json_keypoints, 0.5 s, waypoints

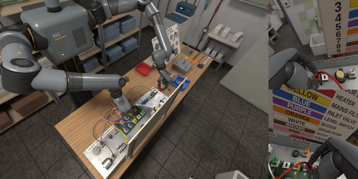R 555 11 159, 3 22 -97, 94 -34 -5, 2, tips 15 33 123, 24 58 124, 6 45 63, -14 43 56. L 605 296 164, 3 -32 -95, -94 -33 8, 1, tips 15 -34 123, 25 -59 125, 6 -45 63, -14 -43 56. Base. Camera 791 -278 858, -36 49 -79, 75 66 8
{"right": {"points": [550.6, -15.6, 276.3, 544.2, 15.1, 160.0, 564.8, 7.6, 158.9], "thumb": [14.9, 33.0, 122.8], "index": [24.4, 57.6, 124.5], "middle": [5.6, 45.2, 63.3], "ring": [-13.5, 42.7, 56.4]}, "left": {"points": [601.2, 334.2, 277.7, 594.6, 292.5, 164.8, 614.5, 299.5, 163.1], "thumb": [15.4, -34.4, 122.9], "index": [24.6, -59.1, 124.6], "middle": [5.6, -44.9, 63.2], "ring": [-13.5, -42.7, 56.4]}, "base": [0.0, 0.0, 0.000]}

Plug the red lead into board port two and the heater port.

{"right": {"points": [599.0, 10.1, 223.7, 595.6, 70.6, 119.7, 614.4, 64.2, 117.3], "thumb": [22.9, 53.0, 115.8], "index": [22.5, 39.5, 116.3], "middle": [5.6, 45.3, 63.3], "ring": [-13.4, 42.3, 56.9]}, "left": {"points": [649.1, 360.7, 212.8, 645.5, 289.5, 115.8, 664.3, 295.7, 112.6], "thumb": [21.0, -53.5, 115.8], "index": [22.6, -39.5, 116.0], "middle": [5.6, -44.4, 64.1], "ring": [-13.4, -42.5, 56.6]}, "base": [0.1, 0.0, 0.000]}
